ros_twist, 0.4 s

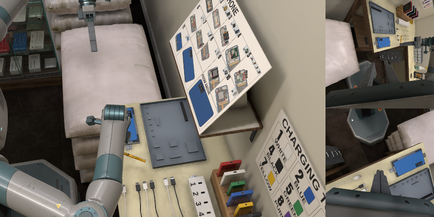R 512 -157 94, 1 14 -99, 53 84 12, 1. L 478 275 206, 0 -71 -71, 0 -71 71, 36. Base. Camera 474 -846 1219, 17 59 -79, 98 -21 5

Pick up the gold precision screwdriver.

right_twist: {linear: {x: -0.022, y: 0.004, z: 0.069}, angular: {x: 0.32, y: -0.27, z: 1.10}}
right_gripper: {position: 0.000}
left_twist: {linear: {x: 0.000, y: -0.001, z: 0.000}, angular: {x: 0.00, y: 0.00, z: 0.00}}
left_gripper: {position: 0.036}
cmd_vel: {linear: {x: 0.000, y: 0.000}, angular: {z: 0.000}}
